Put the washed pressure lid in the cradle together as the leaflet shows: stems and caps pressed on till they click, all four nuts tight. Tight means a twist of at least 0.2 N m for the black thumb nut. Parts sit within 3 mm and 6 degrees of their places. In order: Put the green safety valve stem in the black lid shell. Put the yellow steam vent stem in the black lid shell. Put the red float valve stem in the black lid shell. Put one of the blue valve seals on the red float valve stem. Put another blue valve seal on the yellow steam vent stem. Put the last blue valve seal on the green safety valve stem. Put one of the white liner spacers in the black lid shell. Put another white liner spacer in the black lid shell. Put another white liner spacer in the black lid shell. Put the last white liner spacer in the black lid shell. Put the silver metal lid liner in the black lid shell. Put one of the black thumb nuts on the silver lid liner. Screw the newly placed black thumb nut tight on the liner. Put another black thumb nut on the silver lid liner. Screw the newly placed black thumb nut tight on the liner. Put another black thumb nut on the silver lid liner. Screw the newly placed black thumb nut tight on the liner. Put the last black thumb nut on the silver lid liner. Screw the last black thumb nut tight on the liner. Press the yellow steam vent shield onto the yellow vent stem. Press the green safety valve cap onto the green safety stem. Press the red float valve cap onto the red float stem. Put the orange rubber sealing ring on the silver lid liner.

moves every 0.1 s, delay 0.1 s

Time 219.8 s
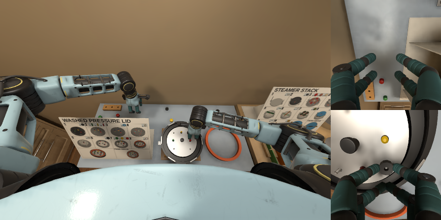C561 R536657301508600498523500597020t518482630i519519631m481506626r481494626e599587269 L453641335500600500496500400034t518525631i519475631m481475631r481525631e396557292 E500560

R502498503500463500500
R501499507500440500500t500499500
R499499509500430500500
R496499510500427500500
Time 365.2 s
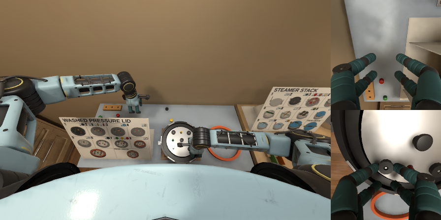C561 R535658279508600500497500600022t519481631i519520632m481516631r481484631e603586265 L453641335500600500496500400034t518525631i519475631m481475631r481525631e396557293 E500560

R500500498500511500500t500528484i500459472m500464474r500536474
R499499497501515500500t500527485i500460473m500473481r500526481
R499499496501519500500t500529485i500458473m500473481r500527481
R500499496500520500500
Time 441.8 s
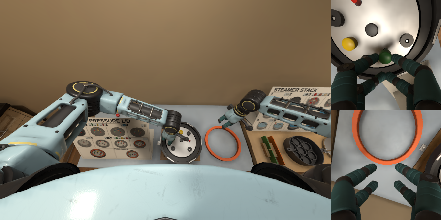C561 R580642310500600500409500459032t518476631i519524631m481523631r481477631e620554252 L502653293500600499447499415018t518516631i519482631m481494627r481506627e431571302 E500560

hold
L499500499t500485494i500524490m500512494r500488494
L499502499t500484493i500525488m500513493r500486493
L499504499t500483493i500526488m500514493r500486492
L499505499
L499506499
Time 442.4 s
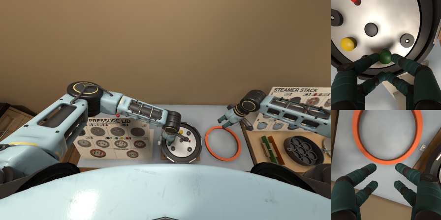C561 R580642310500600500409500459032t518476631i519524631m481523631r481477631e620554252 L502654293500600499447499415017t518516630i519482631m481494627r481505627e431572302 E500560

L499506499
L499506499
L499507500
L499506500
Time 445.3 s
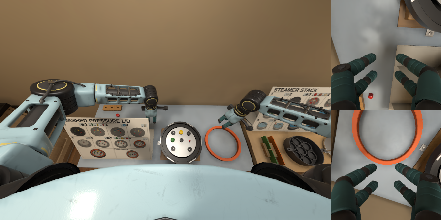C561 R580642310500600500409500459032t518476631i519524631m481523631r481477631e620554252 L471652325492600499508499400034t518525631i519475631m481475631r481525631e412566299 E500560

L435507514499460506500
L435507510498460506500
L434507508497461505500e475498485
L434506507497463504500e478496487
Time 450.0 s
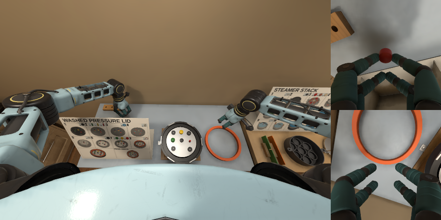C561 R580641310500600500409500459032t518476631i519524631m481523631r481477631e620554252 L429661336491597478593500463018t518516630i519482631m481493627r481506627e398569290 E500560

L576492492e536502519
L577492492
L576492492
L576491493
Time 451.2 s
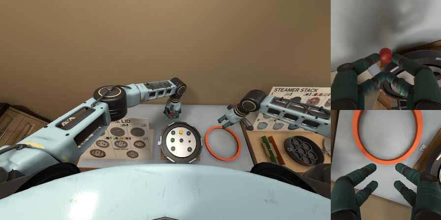C561 R580641309500600500409500459032t518476631i519524631m481523631r481477631e620554252 L508653327491597477593500463018t518516630i519482631m481493627r481506627e451574299 E500560

L549492449
L535493438
L523494432
L514496432
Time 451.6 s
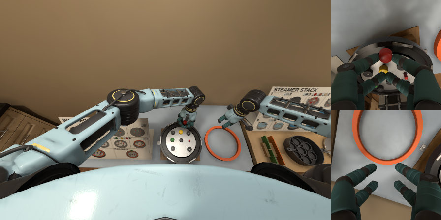C561 R580642310500600500409500459032t518476631i519524631m481523631r481477631e619554252 L525651309491597478593500463018t518516630i519482631m481493627r481506627e462573295 E500560

L509498438e497505499
L506501451
L503504465
L501504480
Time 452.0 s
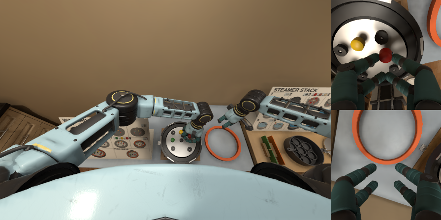C561 R580642310500600500409500459032t518476631i519524631m481523631r481477631e620554253 L529651290492597479593500463018t518516630i519482631m481493627r481506627e460575295 E500560

hold
hold
hold
hold
hold
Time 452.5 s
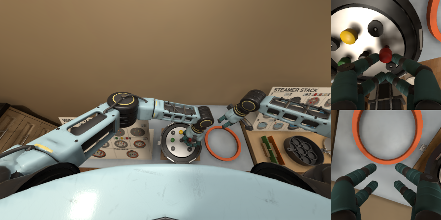C561 R580642310500600500409500459032t518476631i519524631m481523631r481477631e620554253 L529652286491597478593500463018t518516630i519482631m481493627r481506627e460576294 E500560

L499499498
L499500498t500485494i500524489m500511495r500489495
L499501497t500484494i500526488m500512494r500488494
L499502496t500483494m500513494r500487494
L499502496i500527487
L499503496
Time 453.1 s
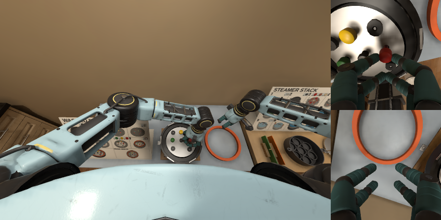C561 R580642310500600500409500459032t518476631i519524631m481523631r481477631e620554253 L529652286491597478593500463017t518516630i519482631m481494627r481505627e460577294 E500560

L499504497
L499505498r500487493
L499506499
L499507499
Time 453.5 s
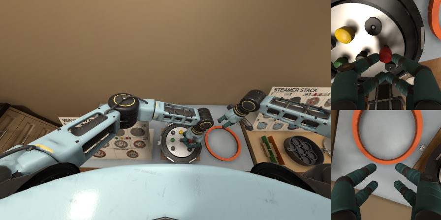C561 R580642310500600500409500459032t518476631i519524631m481523631r481477631e620554253 L529653285491597478593500463017t518516631i519482631m481494627r481505627e461577294 E500560

L499507499
L499507499
L499507498
L499508498
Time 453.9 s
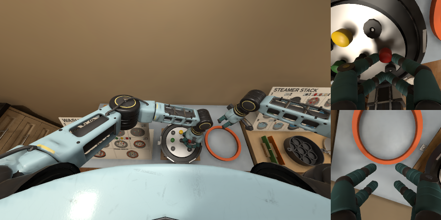C561 R580642310500600500409500459032t518476631i519524631m481523631r481477631e620554252 L529655285491597478593500463017t518516631i519482631m481494627r481505627e461578293 E500560

L499508498
L499507498
hold
hold
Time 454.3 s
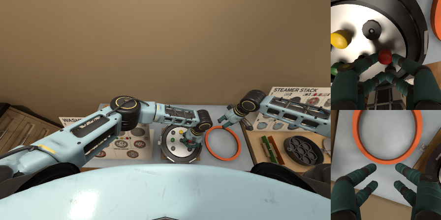C561 R580642310500600500409500459032t518476631i519524631m481523631r481477631e620554253 L529657285492597478593500463017t518515630i519482631m481494627r481505627e462579293 E500560

hold
R495505498500503500500t500501500i500499500 L499502498t500488496i500521492m500510495r500490495
R491511497500507500500t500505498i500492498m500493498r500507498 L499500498t500496499i500507498m500503499r500497499
R488516495500515500500t500501500i500499500m500499500r500501500 L499498498t500501500i500499500m500499500r500501500
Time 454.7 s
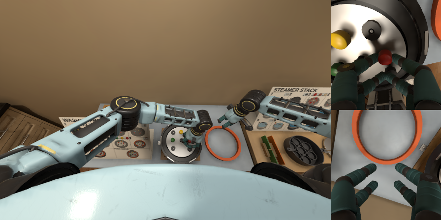C561 R580642310500600500408500460032t518476631i519524631m481523631r481477631e620555253 L529657285492597479593500463017t518515630i519482631m481494627r481505627e462579293 E500560

R486519495500523499500t500506498i500492497m500492498r500508498 L499496498t500503500i500497500m500497500r500503500
R483520494500531500500t500499501i500502501m500502501r500498501e495508513 L499491498t500505500i500496500m500495500r500505500
R482521493500537500500i500502501e494509514 L498485498t500507500i500494500m500489502r500512502
R482522493500540500500e493511514 L498479499i500494500m500488503r500513503
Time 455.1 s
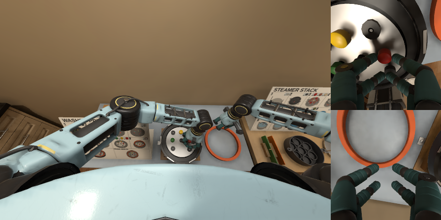C561 R575649308500600500401500483022t518481630i519518630m481518630r481482630e618558256 L529656285492597478593500463024t518518631i519478631m481491628r481508628e461579293 E500560

R481523492500541500500e492513514 L497475501i500499500m500490503r500511503
R483523493500538500500 L491477509i500502500m500493502
R485523493500533500500 L483482520500502500500r500504501
R487520494500524500500 L473487533501508500500e479486513
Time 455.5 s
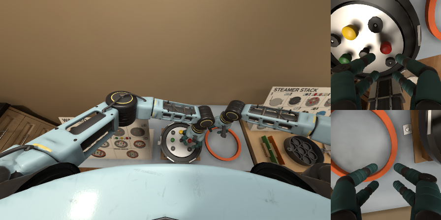C561 R569657306501600499405501531027t518478631i519522631m481522631r481478631e616562261 L528648286492597478593500463033t518524631i519475631m481479631r481521631e459575296 E500560

R489517495501515500500 L464490541503513499500e473484515
R493510497501507500500 L456491543504518498500m500499500
R496505498 L452492540504520498500
R498501499500501500500 L450493534504522498500
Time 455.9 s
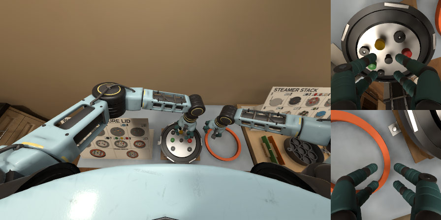C561 R565663305501600500414501551027t518478631i519522631m481522631r481478631e613565264 L518644299491598482587499451032t518524631i519476631m481477631r481523631e449570301 E500560

L450493530504522498500
L451493526504522497500
L450493524504522497500e455484502
L450494523504522496500e455484499
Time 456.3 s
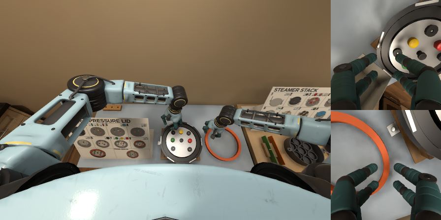C561 R565664305500600499415501552027t518478631i519522631m481522631r481478631e613566264 L501642311490599490571499430031t518524631i519476631m481477631r481523631e434566304 E500560

L449495522503522496500
L448495522503522496500
L446495522502521496500
L443494522502521496500
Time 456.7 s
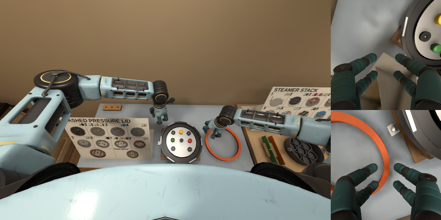C561 R565664305500600499415501552027t518478631i519522631m481522631r481478631e614566264 L484640320494600496550500413031t518524631i519476631m481477631r481523631e417561302 E500560

L441495522502521496500e455487481
L442497522502519497500
L446499522501515497500
L458505517500509498500
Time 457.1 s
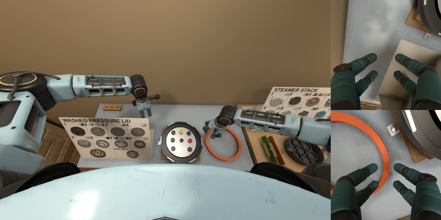C561 R566664305500600499415501552027t518478631i519522631m481522631r481478631e614566264 L464638328499600500527500404031t518524631i519476631m481477631r481523631e401557296 E500560

L472509512
L485509505
hold
hold
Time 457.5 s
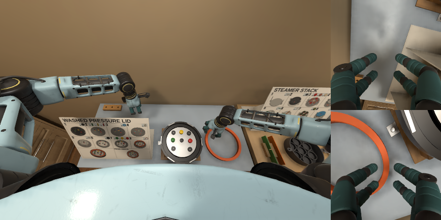C561 R566664305500600499415501552027t518478631i519522631m481522631r481478631e614566264 L453641333501600499519499402031t518524631i519476631m481477631r481523631e395557292 E500560

hold
R500507498
R500515497
R500523497
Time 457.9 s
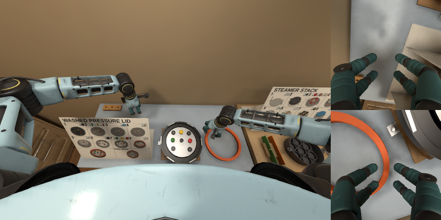C561 R566664305500600499415501552027t518478631i519522631m481522631r481478631e614566264 L452641333500600500519500402031t518524631i519476631m481477631r481523631e394557292 E500560

R500526498
R499523498
R498516498t500506500i500495500m500495500r500505500
R498509498
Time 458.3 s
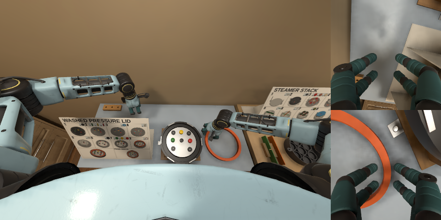C561 R566673304500600499415501552027t518478631i519522631m481522631r481478631e611570266 L452641333500600500519500402031t518524631i519476631m481477631r481523631e395557292 E500560

R499505498t500506500i500495500m500495500r500505500
Rt500506500i500495500m500495500r500505500
Rt500506500i500495500m500495500r500505500
Rt500501500i500495500m500500501r500505500
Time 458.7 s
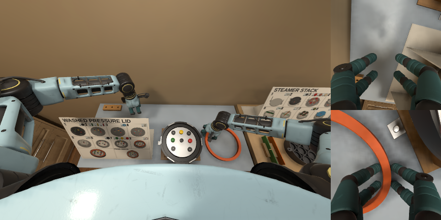C561 R565675304500600499415501552015t518485632i519516631m481516631r481484631e610571267 L452641333500600500519500402031t518524631i519476631m481477631r481523631e395557292 E500560

Ri500499500m500501500r500505500
R499498500t500504499i500497499m500497499r500501500
R499497500t500515494i500481491m500479491r500517492
R500493500t500525486i500465478m500465479r500532479
R500489499t500531480i500457467m500457468r500540469
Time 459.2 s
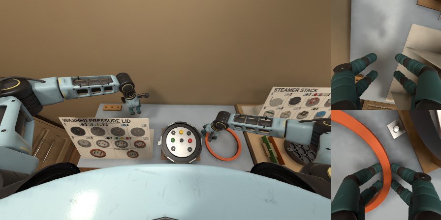C561 R565675304500600499415501552011t518487632i519514631m481515631r481488631e610571267 L452641333500600500519500402031t518524631i519476631m481477631r481523631e395557292 E500560

R499485499i500458468m500458469
R499481499
R499477499t501529482m500459470
R499473499
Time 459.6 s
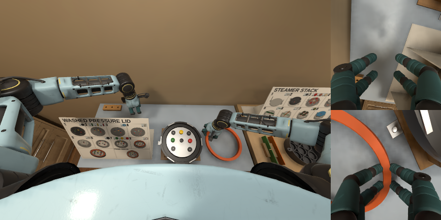C561 R565671304500600500415500552008t518489631i519513631m481513631r481489630e612569265 L452641333500600500519500402031t518524631i519476631m481477631r481523631e395557292 E500560

R499469499
R496466499500499500500
R486462497500497500500
R473461496500495500500
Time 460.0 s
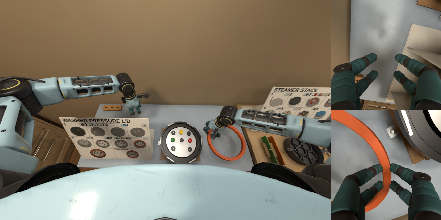C561 R565660304500600500415500552008t518489631i519513631m481513631r481489630e615565262 L452641333500600500519500402031t518524631i519476631m481477631r481523631e395557292 E500560

R459468493499494499500e491500519
R448477492499492499500e483507530
R441487492499491499500e475514537
R439494492500490500500e469518538
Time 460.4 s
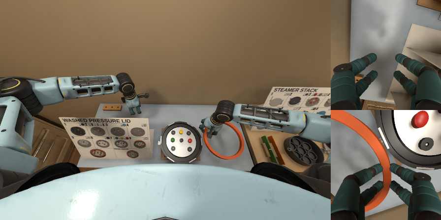C561 R553649303500600500411500546008t518489631i519513631m481513631r481489630e613564267 L452641333500600500519500402031t518524631i519476631m481477631r481523631e394557292 E500560

R438498491500490500500e463519539
R439500491500490500500
R439500490500491500500
R440499490500491500500
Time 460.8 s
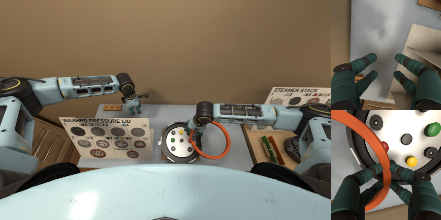C561 R534648301501600500407501536008t518489631i519513631m481513631r481489630e601570280 L452641333500600500519500402031t518524631i519476631m481477631r481523631e395557292 E500560

R440498490500491500500
R440498491500491500500
R443499492500493501500
R449501492500495501500e453509515
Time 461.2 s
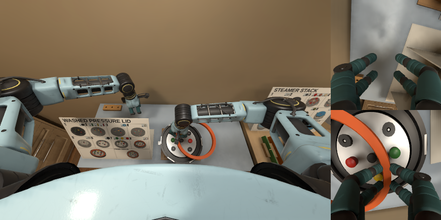C561 R511648298501600500403501524008t518489631i519513631m481513631r481489630e584577290 L453641333500600500519500402031t518524631i519476631m481477631r481523631e395557292 E500560

R461503493
R473505494
R486504496
hold
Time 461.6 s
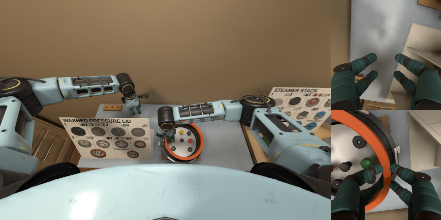C561 R496649296501600499402501520008t518489631i519513631m481513631r481489630e571580294 L453642333500600500519500402031t518524631i519476631m481477631r481523631e395557292 E500560

hold
R500499499500499500500
hold
hold
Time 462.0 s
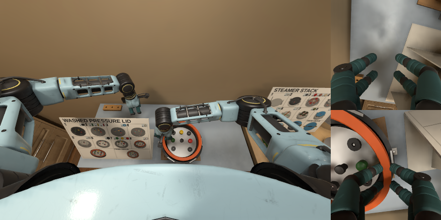C561 R494650295500600500402500520008t518489631i519513631m481513631r481489630e569581294 L453641333500600500519500402031t518524631i519476631m481477631r481523631e395557292 E500560

R502503498
R504506497
R504510497
R502511498r500540469
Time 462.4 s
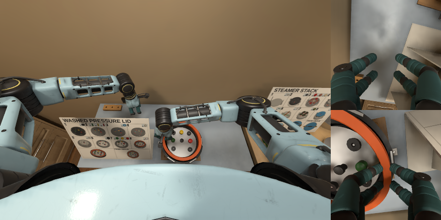C561 R494650295500600499402500519008t518489631i519513631m481513631r481489630e569581294 L453642333501600500519500402031t518524631i519476631m481477631r481523631e395557292 E500560

R500512499
R500512499
R500511499
R501509498
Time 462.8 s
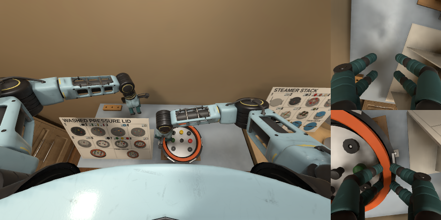C561 R494655295500600499402500519008t518489631i519513631m481513631r481489630e569583293 L453641333500600500519500402031t518524631i519476631m481477631r481523631e395557292 E500560

R501506498
hold
hold
R501500499t501522488i500466479m500467480r500532479
R501499499t500508497i500487495m500488495r500512495
